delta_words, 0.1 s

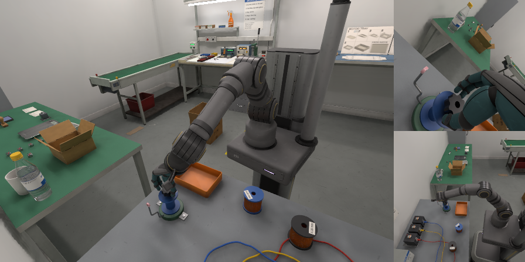R -129 446 415, 0 100 -2, -79 1 61, 41, tips 13 13 105, 20 66 105, 5 66 106. Base. Camera 539, -4 51 86, 100 8 0

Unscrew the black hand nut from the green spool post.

R right 2 near 1 tipaway 1 cw 27 close 7t500506500i500495500m500494499 B500500500
